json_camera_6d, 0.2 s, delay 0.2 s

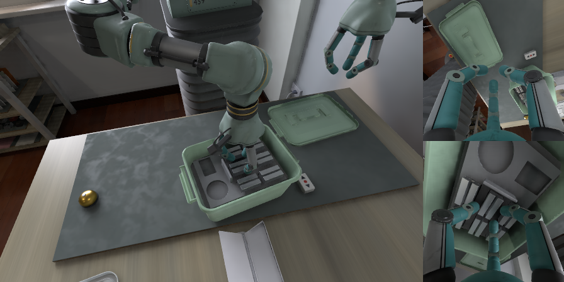R 73 41 524, 9 67 73, -34 -67 66, 36, tips 0 -36 147, 19 11 147, -16 10 147. L 315 -172 498, 7 64 76, 35 70 -62, 23, tips 0 20 146, 17 -10 146, -17 -10 146. Base. Camera 554, -7 -64 -76
{"right": {"position": [0.073, 0.041, 0.524], "rotation": [-0.937, 0.305, -0.170, -0.338, -0.674, 0.657], "gripper": 0.036, "thumb": [0.000, -0.036, 0.147], "index": [0.019, 0.011, 0.147], "middle": [-0.016, 0.010, 0.147]}, "left": {"position": [0.315, -0.172, 0.498], "rotation": [0.933, -0.313, 0.176, 0.352, 0.700, -0.622], "gripper": 0.023, "thumb": [0.000, 0.020, 0.146], "index": [0.017, -0.010, 0.146], "middle": [-0.017, -0.010, 0.146]}, "base": [0.000, 0.000, 0.000]}

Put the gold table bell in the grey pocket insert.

{"right": {"position": [0.047, 0.004, 0.481], "rotation": [-0.951, 0.274, -0.143, -0.297, -0.687, 0.663], "gripper": 0.036, "thumb": [0.000, -0.037, 0.146], "index": [0.019, 0.011, 0.147], "middle": [-0.017, 0.010, 0.146]}, "left": {"position": [0.316, -0.172, 0.498], "rotation": [0.933, -0.313, 0.175, 0.351, 0.700, -0.622], "gripper": 0.023, "thumb": [0.000, 0.020, 0.146], "index": [0.017, -0.010, 0.146], "middle": [-0.017, -0.010, 0.146]}, "base": [0.000, 0.000, 0.000]}
